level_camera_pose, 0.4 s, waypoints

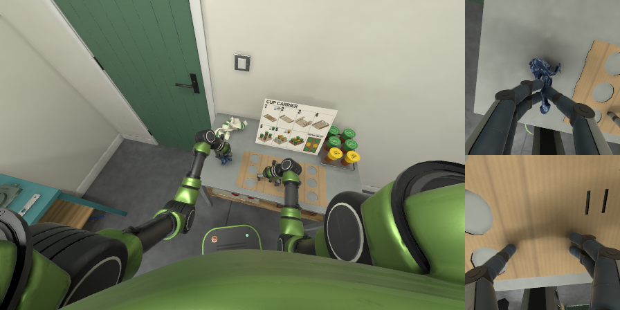R 213 886 331, 3 100 1, 97 -2 -24, 84, tips 0 -52 146, 12 49 147, -12 50 147. L -51 799 450, 1 99 14, 100 0 -7, 0, tips 0 11 147, 12 -7 148, -12 -6 148. Base. Head -6 60. Camera 1684, 0 87 50, 100 0 0
R553722333503600501597498476084t500500500i500500500m500500500 L487700363501599514600500493000t500500500i500500500m500500500 B500500500 E500500

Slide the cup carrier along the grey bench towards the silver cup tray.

R554723332503600500597497477069t500516501i500499501m500489501 L486714358501599514600500493000t500486494i500511495m500511495 E499500
